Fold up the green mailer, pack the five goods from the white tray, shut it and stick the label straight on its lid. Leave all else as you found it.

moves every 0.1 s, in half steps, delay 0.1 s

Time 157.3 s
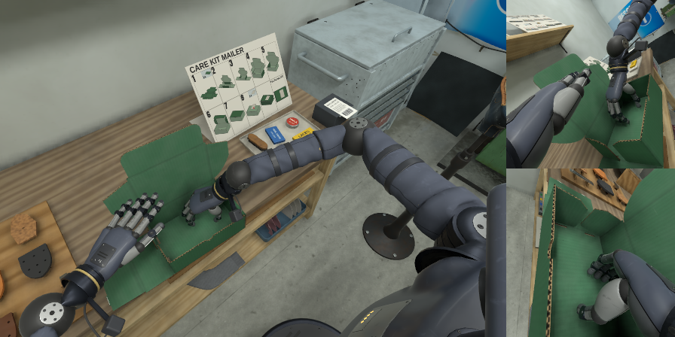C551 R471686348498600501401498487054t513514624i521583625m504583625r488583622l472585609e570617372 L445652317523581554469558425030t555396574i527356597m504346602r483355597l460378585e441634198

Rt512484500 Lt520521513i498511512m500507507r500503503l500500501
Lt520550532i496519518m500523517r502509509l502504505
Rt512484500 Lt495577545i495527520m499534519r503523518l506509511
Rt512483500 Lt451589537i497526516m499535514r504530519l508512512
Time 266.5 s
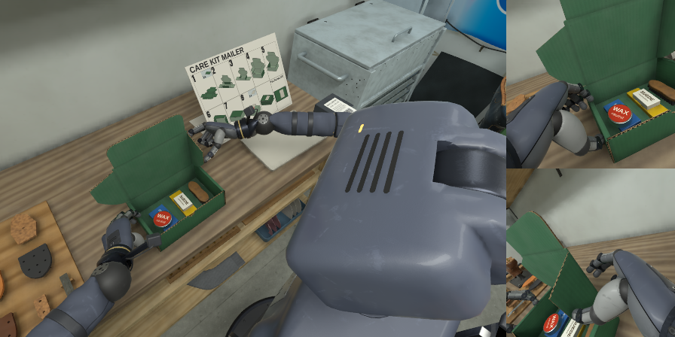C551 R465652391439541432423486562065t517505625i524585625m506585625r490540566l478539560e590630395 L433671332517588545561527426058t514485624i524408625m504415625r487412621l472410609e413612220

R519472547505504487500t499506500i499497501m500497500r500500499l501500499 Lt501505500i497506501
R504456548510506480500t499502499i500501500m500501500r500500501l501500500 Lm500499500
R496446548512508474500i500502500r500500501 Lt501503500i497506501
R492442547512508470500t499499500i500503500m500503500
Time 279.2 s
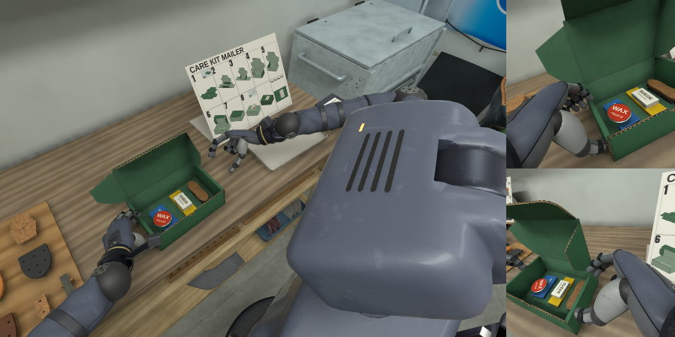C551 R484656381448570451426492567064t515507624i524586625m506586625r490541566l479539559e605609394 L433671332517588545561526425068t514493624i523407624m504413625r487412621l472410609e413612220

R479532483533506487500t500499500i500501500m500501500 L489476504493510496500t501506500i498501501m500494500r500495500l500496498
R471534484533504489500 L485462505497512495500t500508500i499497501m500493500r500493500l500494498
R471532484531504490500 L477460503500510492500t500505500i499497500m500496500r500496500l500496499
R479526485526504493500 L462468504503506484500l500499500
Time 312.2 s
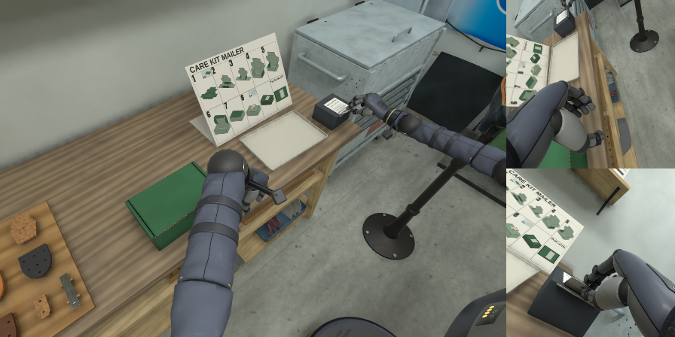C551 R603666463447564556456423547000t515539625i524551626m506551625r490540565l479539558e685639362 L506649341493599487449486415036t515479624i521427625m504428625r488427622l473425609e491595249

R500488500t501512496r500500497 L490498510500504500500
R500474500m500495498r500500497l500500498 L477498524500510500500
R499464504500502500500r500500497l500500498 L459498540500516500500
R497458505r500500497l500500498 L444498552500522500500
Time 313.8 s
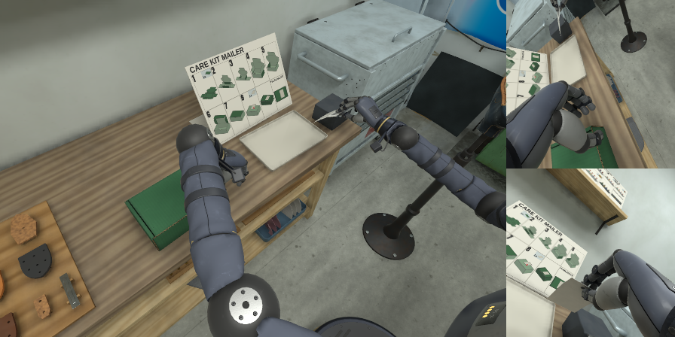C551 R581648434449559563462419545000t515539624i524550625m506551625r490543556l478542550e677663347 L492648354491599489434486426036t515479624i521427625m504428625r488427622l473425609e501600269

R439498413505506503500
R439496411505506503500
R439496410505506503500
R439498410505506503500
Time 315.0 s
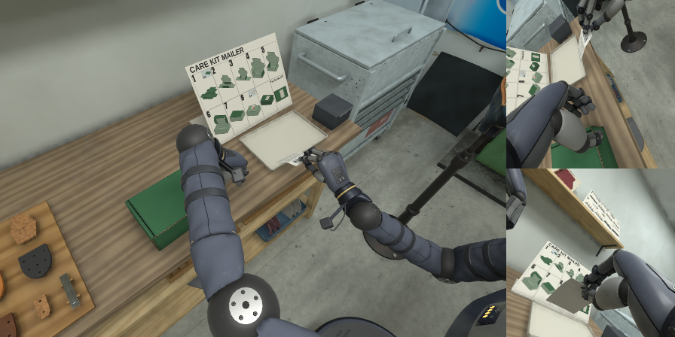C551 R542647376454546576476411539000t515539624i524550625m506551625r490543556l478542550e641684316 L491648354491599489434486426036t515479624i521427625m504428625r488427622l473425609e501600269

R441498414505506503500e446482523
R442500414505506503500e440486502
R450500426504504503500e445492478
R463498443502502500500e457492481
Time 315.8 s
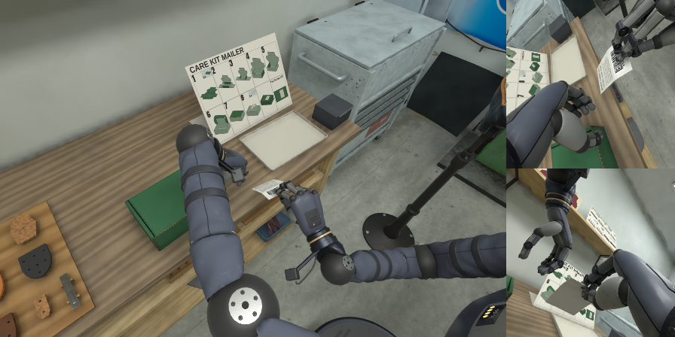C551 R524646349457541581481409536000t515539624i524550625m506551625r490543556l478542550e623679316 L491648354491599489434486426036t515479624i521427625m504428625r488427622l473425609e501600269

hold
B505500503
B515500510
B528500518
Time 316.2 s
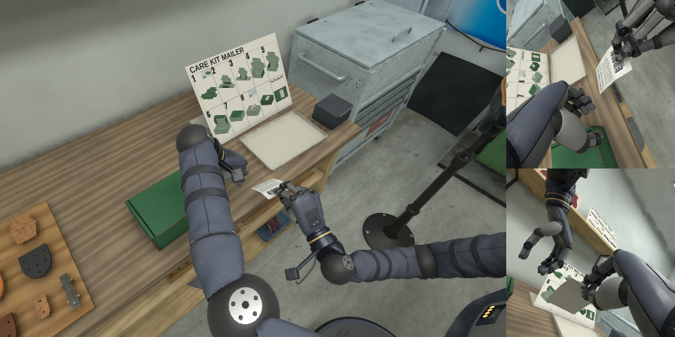C551 R523646349457540581481409536000t515539624i524550625m506551625r490543556l478542550e623679317 L491648354491599489434486426036t515479624i521427625m504428625r488427622l473425609e500600269

B541501526
R493506505 L491506502 B551501532
B557502536
B560502538
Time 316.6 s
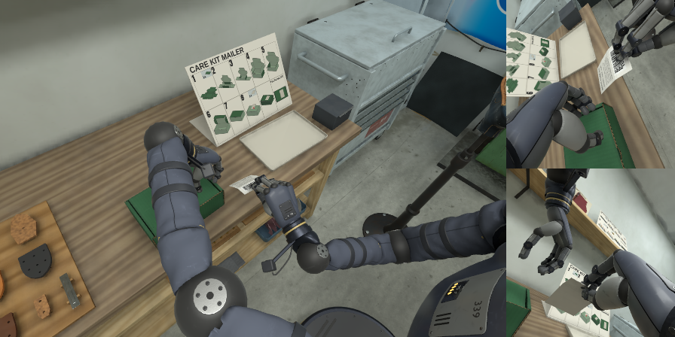C551 R504646353451541577479409535000t515539624i524550625m506551625r490543556l478542550e606679329 L471648356491599489440486422036t515479624i521427625m504428625r488427622l473425609e487600272

B560502538
B557502535
B551502532
B541501525
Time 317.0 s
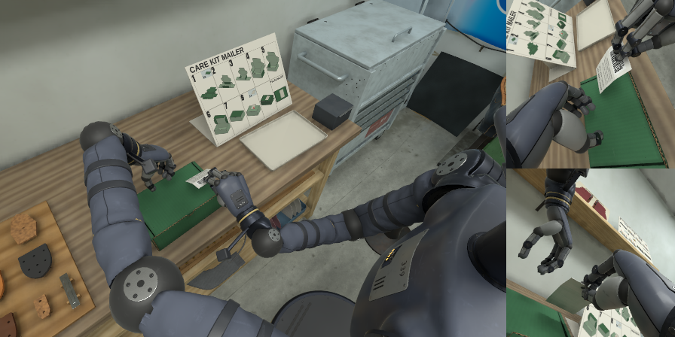C551 R474646358443541571475409532000t515539624i524550625m506551625r490543556l478542550e578679345 L441648357493599488449486415036t515479624i521427625m504428625r488427622l473425609e466600275

B529501517
L508494500 B516500510
hold
hold
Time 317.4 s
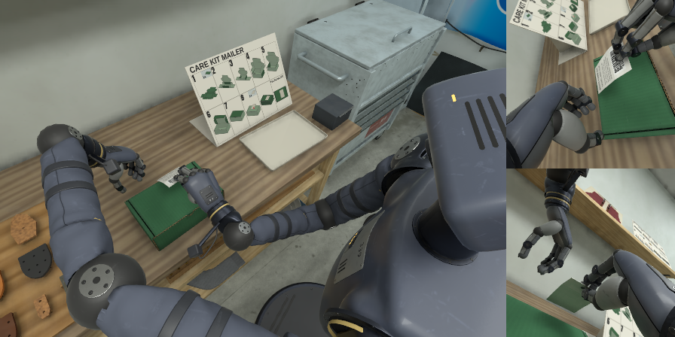C551 R457647359439541568472409530000t515539624i524550625m506551625r490543556l478542550e562679352 L425649356494599487454486412036t515479624i521427625m504428625r488427622l473425609e456600276

hold
hold
hold
hold
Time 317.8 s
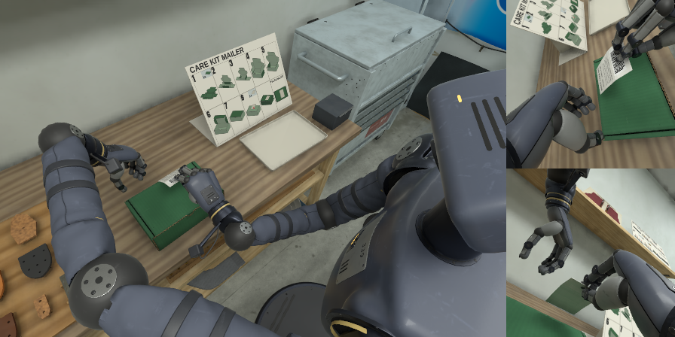C551 R458646358439541568473409530000t515539624i524550625m506551625r490543556l478542550e563679352 L426648356494599487454486412036t515479624i521427625m504428625r488427622l473425609e456600276

hold
R502516498t500513495 L502508498
R502536498 L502516498
R503544495500498500500 L500514500
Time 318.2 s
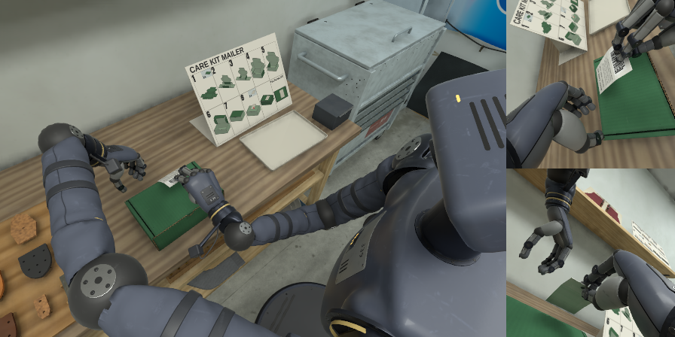C551 R458647358439541568473409530000t515540624i524550625m506551625r490543556l478542550e563679352 L426649356493599487454486412036t515479624i521427625m504428625r488427622l473425609e456600276

R508538489498498500500 L500504500
R513536488498500498500
R513536486498500498500
R511534488496500497500
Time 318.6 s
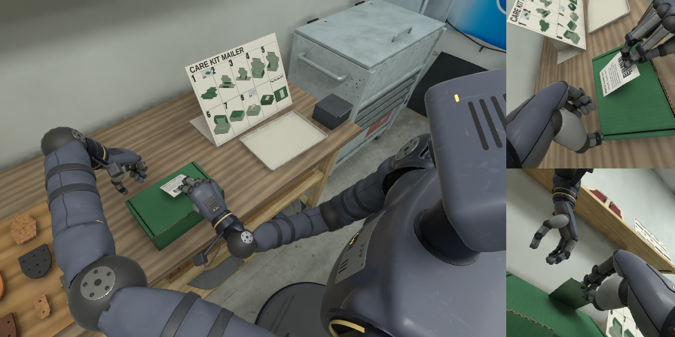C551 R460656356439542567472409531000t515540624i524550625m506551625r490543556l478542550e567681351 L426651356494599487454486412036t515479624i521427625m504428625r488427622l473425609e455601275

R508532491
R503518495
hold
hold
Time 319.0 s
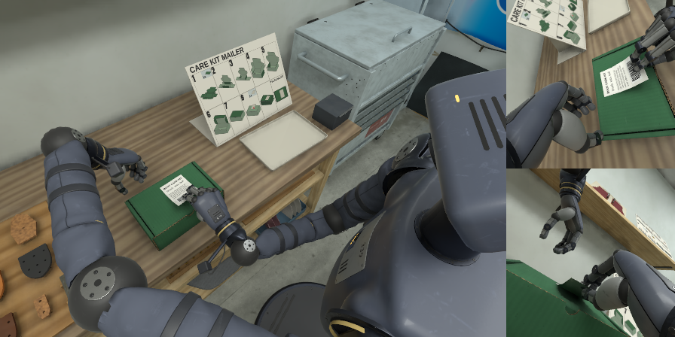C551 R462663354439543566471410532000t515540624i524550625m506551625r490543556l478542550e570682350 L426651356494599487454486412036t515479624i521427625m504428625r488427622l473425609e455601275

hold
R500504500496500497500 L515506505
R500510502493500494500 L535514509
R500514502491500492500 L558524516
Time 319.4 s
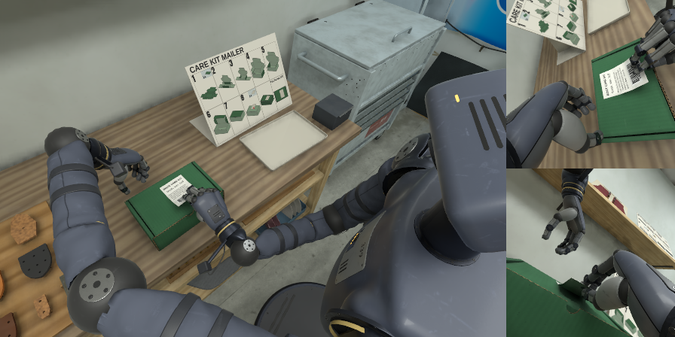C551 R462664354440545566469411534000t515540624i524550625m506551625r490543556l478542550e570682349 L428652356494599487454486412036t515479624i521427625m504428625r488427622l473425609e455601275

R502516500493500492500 L571530521
L575532522
L565532520e497506495
R500500500 L545532518e501502504
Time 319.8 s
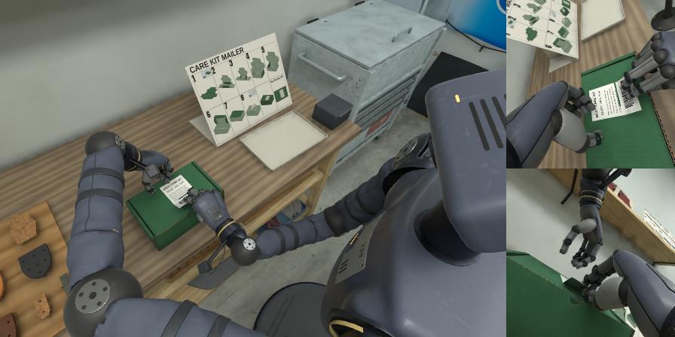C551 R462666354442550564466413537000t515540624i524550625m506551625r490543556l478542550e570682348 L443658361493599487454486412036t515479624i521427625m504428625r488427622l473425609e454604272

L524530513e503508505
Re497498505 L511526506e501514504
L504522501
L500520500
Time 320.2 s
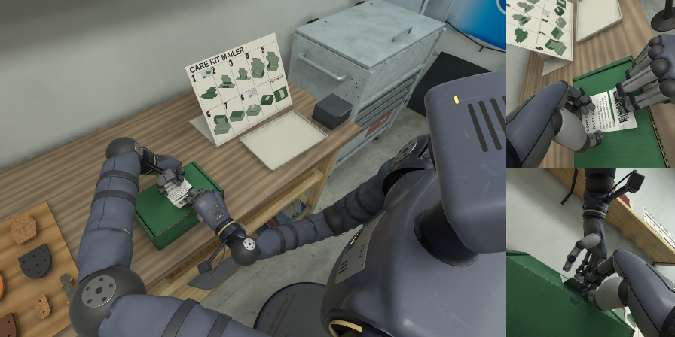C551 R462666355442550564466413537000t514540624i524550625m506551625r490543556l478542550e570683348 L448664363494599487454486412036t515479624i521427625m504428625r488427622l473425609e454605273

L500524500
L500524500
L498530498
Rt501512496 L497530495i500497502m500497502
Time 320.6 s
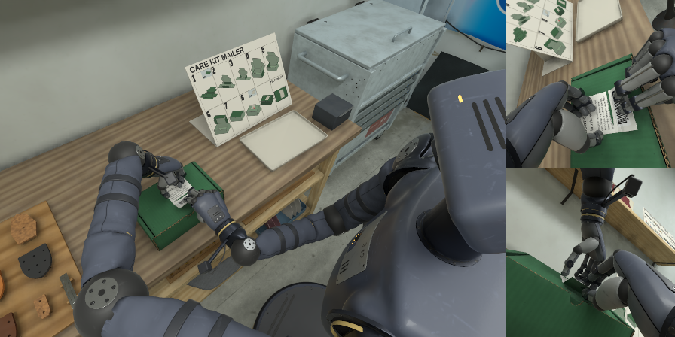C551 R462666354442550564466413537000t515540624i524551626m506551625r490543556l478542550e570682349 L448666364494599489454487412033t515479624i521431624m504431624r488427622l473425609e455607273

Li500495502m500495502
L495530493m499494502
Li501493502m499493502
Li501492503m499492503
L495530495493500503500i501491503
R498500502498500500500 Lm500492503
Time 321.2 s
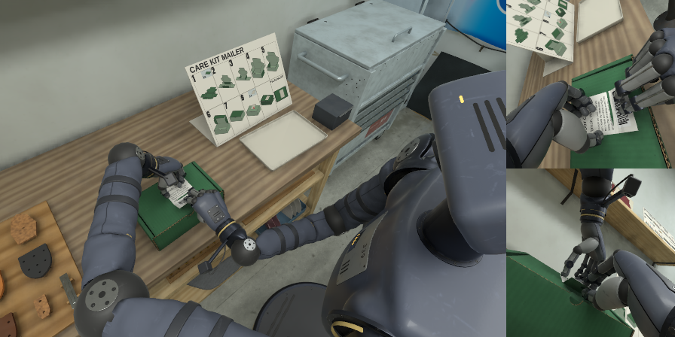C551 R462666354442550564466413537000t515540624i524551626m506551625r490543556l478542550e570682349 L448666364494599490454489412033t515479624i521431624m504430624r488427622l473425609e454608273

Li501490502
Rt501509497i499495498m500496498 Li501489502m500492502
R495494503495500495500t500503499i500498499m500499499 Lm500491502
R495490505489500492500t500499500i500501500m500501500 Li500488502
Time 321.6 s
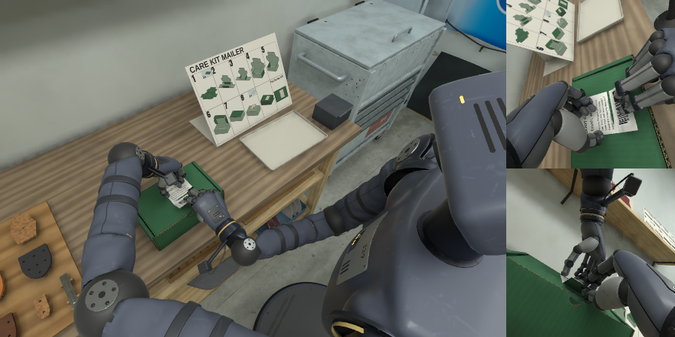C551 R462666354442550564466414537000t515540624i524551626m506551625r490543556l478542550e570682349 L448666364494599490455488412033t515479624i521431625m504429625r488427622l473425609e454608273

R493488505488500489500t500498500i500502500m500502500e487496495 Li500488502
R493490505486500487500t500501500i499501500m500501500e483494503 Li500487502m500492503
R495494505481500484500t500500499i500502500m500502500e476492507 Li500487501
R495498505478500479500t500498499i500504500m500504500e471488512 Li500486501
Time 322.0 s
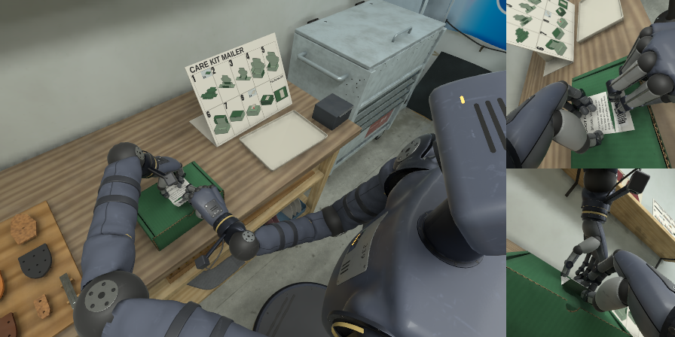C551 R461664355446560559460420544001t515536625i524552625m506553625r490543556l478542550e567681348 L448666363494599490455488412034t515479624i521430625m504427625r488427622l473425609e454608273

R492498507474500476500t500491499i500512500m500510500r500498504l500498504e465484513
R492498507472500476500t500495499i500506500m500505500r500499504l500499503e460480514 Li500485502
R492500507472500476500t500492499i500507500m500506500r500497504l501498505e460478516
R495498505473500474500t501493500i500504500m500504500r500499505l501500503e458476516
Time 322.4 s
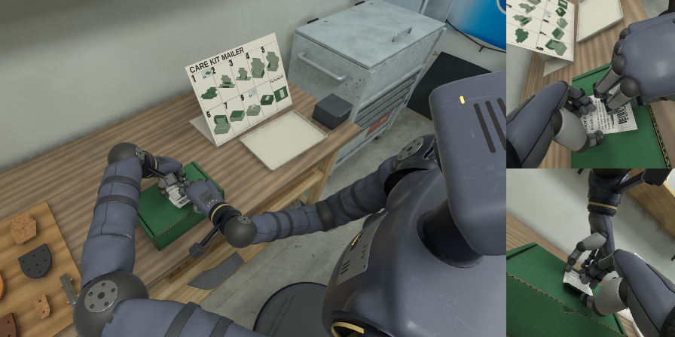C551 R461665355457578547448437557015t515531624i524561625m506560625r490541559l478540553e560678351 L448666363494599490454488412035t515479624i521430625m504427625r488427622l473425609e454608273

R495498505471500473500l500500503e456474515 Li500484501
R493498503472500476500t500494500m500502500r500501503l500500503e457474518
R495498503477498481500t500495500r500500502l500500502e466476515 Li499483501
R494500507485500485500t500503501r500500502
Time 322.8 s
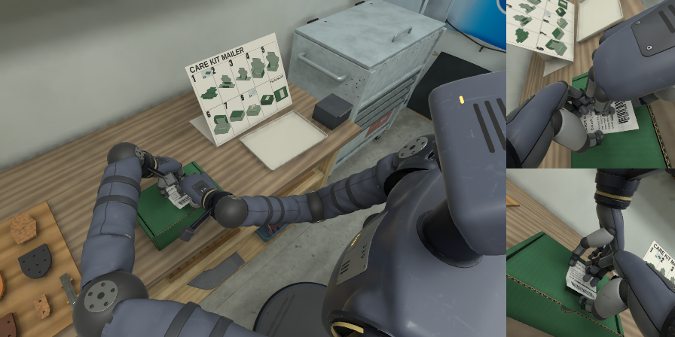C551 R461665355473592529438460568025t515525624i524564625m506564625r490540564l478540557e551673355 L448666363494599490454488412035t515479624i521429625m504427625r488427622l473425609e454608272

R494504507491500492500t500505501l500500501e487490505 Li500484501m500494503
R495504505496500497500t500505500 Li500484501
hold
Rl501499501 Lm500495503
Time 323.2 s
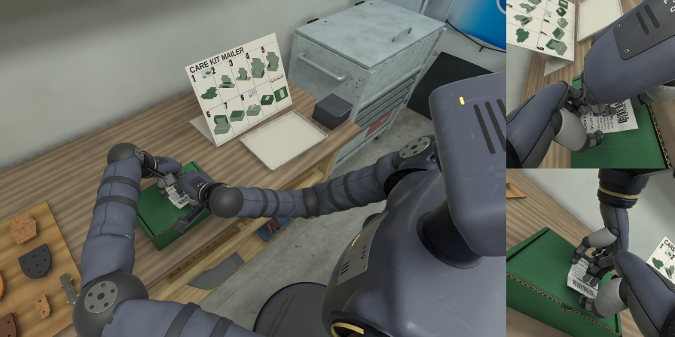C551 R461665355479595523436469570022t515527625i524564625m506565625r490540566l478540559e548670356 L448666363494599490455488412036t515479624i521428625m504426625r488427622l473425609e454608272

R497504504
hold
R497504505 Li501484501
R494506507 Lm501496503
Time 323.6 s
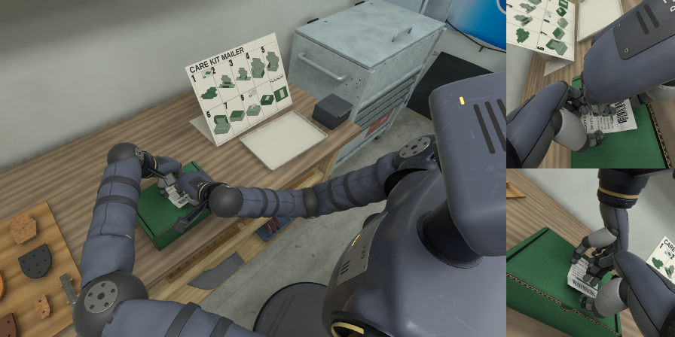C551 R461665355479595523436469570021t515529624i524564625m506565625r490540566l479539560e548670356 L448666363494599490455489412037t515479624i520428625m504426625r488427622l473425609e454608272

R494506507
L501534496
hold
hold
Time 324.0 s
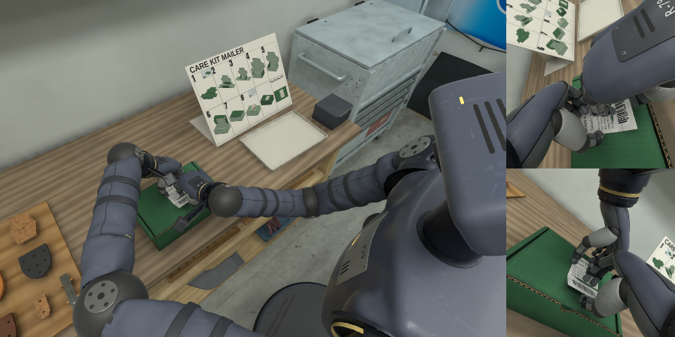C551 R460665356479595523436469570021t515529624i524564625m506565625r490540566l479539560e548670356 L448666364493599491455489412037t515479624i521427626m504427626r488427622l473425609e454608272

Lm500496502
R500502500e501496506 Li501485500
R503500496e500496510
R505498495e498496510
R505498495e496496509 Li501487501m501497502
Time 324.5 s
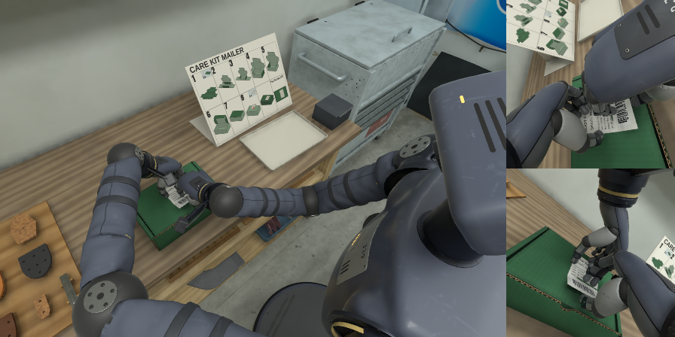C551 R461665355479595523436469570021t515529624i524564625m506565625r490540566l479539560e548670358 L448666364493599491455489412038t515479624i521425625m504427625r488427622l473425609e454608272

R503500495e496496507 Li501488501
R501502496e499496504
Li500489501
R497502504
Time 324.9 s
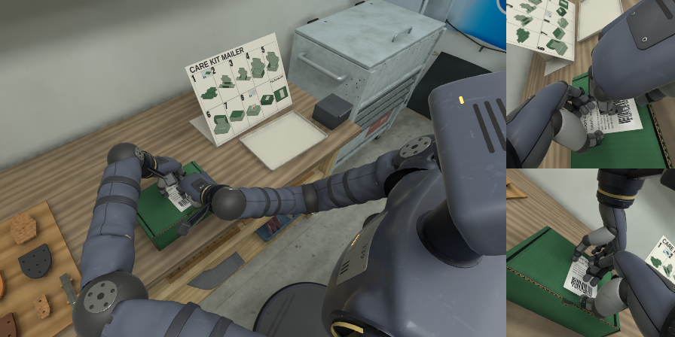C551 R462664353479595523436469570021t515529624i524564625m506565625r490540566l479539560e548669359 L447666364494599491455489412038t515479624i521425625m504427625r488427622l473425609e454608272

hold
R497502504 Li500490502
R505492495500500500500e494494509 L499530496
R513478486502500500500i500501500m500501500e488486520 L498528498i500491502m500497502
R522468484504500503500e490488518 L496524501
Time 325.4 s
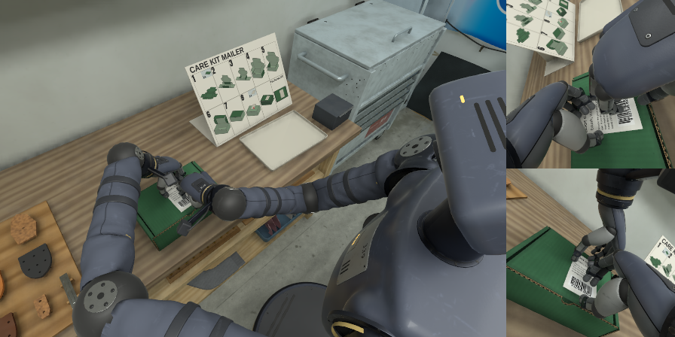C551 R463663353479595523436469570021t515529624i524564625m506565625r490540566l479539560e547669360 L448666364494599490455489412037t515479624i521425626m504427626r488427622l473425609e454608272

R529466488502498502500t500498500i500503500m500503500 L496522501
R534468503500494502500m500502500 L506522491i500492501m500498501
R538474524499492504500t500497500i500503500m500503500 L519522477
R547482547499490506500t500495500i500504500m500504500 L529522467i501494500
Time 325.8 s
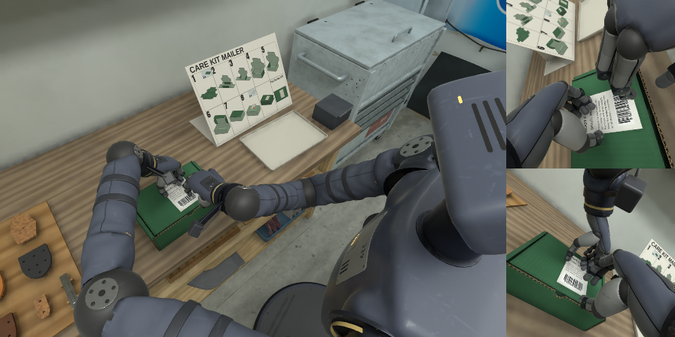C551 R469656350476594524435466568025t515527624i524567625m506567625r490540566l479539560e547667363 L447666364494599490455488412038t515479624i520425626m504426626r488427622l473425609e454608273

R556484565497486505500t500497500i500502500m500503500 L533524462i502495500m500499500
R560484574495484505500t500494500i500506500m500506500e576510565 L535524460
R562486574494484507500t500497500i500503500m500502500e586506565 L535524460i502500500m500500499
R560486574494484507500t500492500i500507500m500507500e594504559 L531524460i503502500e492494470
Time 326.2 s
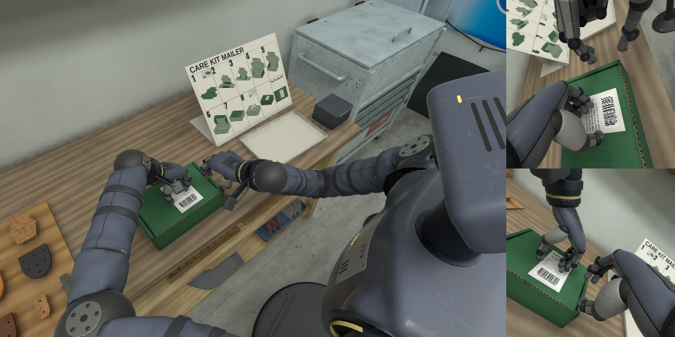C551 R481651363470593519430465562034t515523624i524571625m506572625r490540566l479539560e560670375 L454666357494599490455488411040t515479624i519421626m504426626r488427622l473425609e452607264

R558486572494484507500t500498500i500502500m500502500e597498553 L529524461i503503500m500501499e493492474
R547488559497488505500t500494500i500506500m500506500 L518508471i503504501m500501500
R534494544497492504500 L506488483i502499501
R517498526498494502500 L495464493496500501500t501494499i500502499m500502499
